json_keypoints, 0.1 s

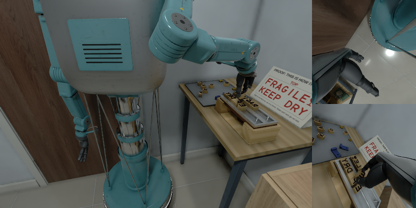R -13 -507 940, 0 0 -100, 66 -75 0, 13, tips 16 27 124, 16 65 125, 7 45 63. L -73 278 542, -82 -3 -57, -54 -29 79, 96, tips 15 12 123, 21 -106 124, 4 -106 125. Base. Camera -648 -204 1268, 85 8 -52, 8 -100 -3
{"right": {"points": [-13.2, -507.6, 1059.5, -23.9, -495.1, 939.5, -2.4, -519.4, 939.5], "thumb": [15.9, 27.2, 124.4], "index": [15.8, 64.8, 125.2], "middle": [6.7, 44.7, 62.8]}, "left": {"points": [25.3, 281.7, 610.6, -104.4, 261.5, 587.6, -41.6, 295.3, 496.1], "thumb": [15.2, 12.0, 123.1], "index": [21.2, -105.7, 124.2], "middle": [4.1, -106.2, 125.3]}, "base": [0.0, 0.0, 0.000]}

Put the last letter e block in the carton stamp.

{"right": {"points": [-34.5, -512.8, 1059.5, -39.8, -504.0, 939.5, -29.2, -521.0, 939.5], "thumb": [17.2, 40.3, 121.3], "index": [17.4, 52.4, 121.5], "middle": [6.7, 44.8, 62.8]}, "left": {"points": [24.7, 281.9, 610.5, -105.0, 261.7, 587.5, -42.3, 295.5, 496.0], "index": [21.2, -105.6, 124.2]}}
